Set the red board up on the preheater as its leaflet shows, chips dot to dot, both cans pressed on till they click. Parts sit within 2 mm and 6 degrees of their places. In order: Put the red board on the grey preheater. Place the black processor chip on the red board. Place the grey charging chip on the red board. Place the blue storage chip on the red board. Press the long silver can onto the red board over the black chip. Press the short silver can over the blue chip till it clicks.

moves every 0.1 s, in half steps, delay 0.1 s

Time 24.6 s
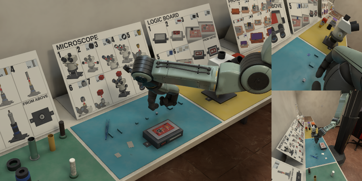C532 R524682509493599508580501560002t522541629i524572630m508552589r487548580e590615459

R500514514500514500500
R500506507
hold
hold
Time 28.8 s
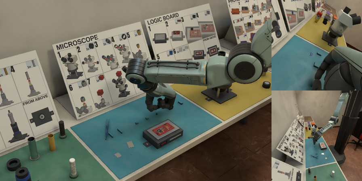C532 R523689514494599509586501551000t522545628i525566630m508553584r487549575e583611463

hold
R501492494500486500500
R501484487500468500500
R503486482500454500500
R503490479500444500500
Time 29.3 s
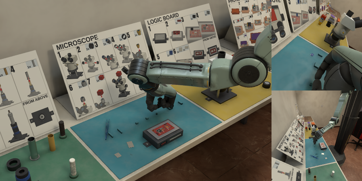C532 R523687512493599507577501564000t522545628i525566630m508553584r487549575e591616459

R505494478500438500500
R505496478500434500500
R503498479501434502500
R503498479501434502500
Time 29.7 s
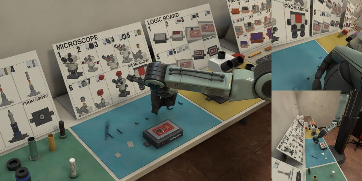C532 R523686507491600503544501590000t522545628i525566630m508553584r487549575e604621455

R502498477501434502500
R502496477501434502500
R502498477498434501500
R502498477498434501500
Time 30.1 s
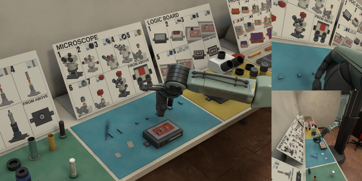C532 R524685501491600499495501600000t522545628i525566630m508553584r487549575e620625451

R502498477499436503500
R501498478499440503500
R502496480499442503500
R502498480499446503500
